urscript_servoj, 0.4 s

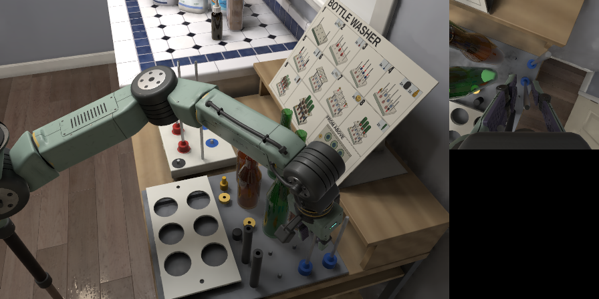R joints -15 106 87 78 -90 -94 -84, 816 -226 937, 24 9 -97, 35 -94 0, 28. Torso joints 615. Base. Camera 527 -566 1582, 20 68 -70, 96 -27 1
servoj([-0.2684, 1.8417, 1.5270, 1.3693, -1.5643, -1.6395, -1.4574])
rq_move(196)
set_torso([0.615])
set_base([0.000, 0.000, 0.0000])

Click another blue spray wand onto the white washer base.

servoj([-0.2652, 1.8422, 1.5260, 1.3660, -1.5634, -1.6402, -1.4575])
rq_move(255)
set_base([0.000, 0.000, -0.0001])
